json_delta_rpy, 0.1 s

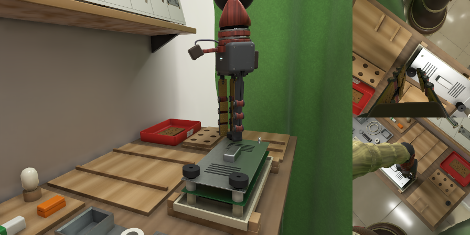R 495 -248 906, -1 0 -100, 2 100 0, 33. Camera 705 249 1056, -16 -96 -22, -98 18 -3

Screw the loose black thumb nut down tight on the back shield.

{"arm": {"position": {"x": 0.2, "y": 0.4, "z": -0.3}, "rotation": {"roll": 0.0, "pitch": 0.0, "yaw": 12.9}}}
